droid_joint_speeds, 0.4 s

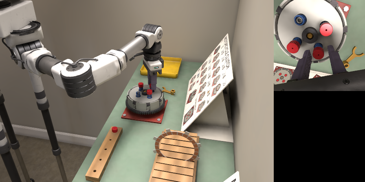R joints 38 93 -83 108 -85 95 -138, 697 134 116, 0 0 -100, -48 88 0, 34. Torso joints 640. Base. Camera 895 -813 685, -23 82 -53, 97 25 -3

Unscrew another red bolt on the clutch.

[0.01, 0.08, -0.06, -0.01, 0.07, -0.09, 2.21, 0.69, 0.001, 0.000, 0.000, 0.000]
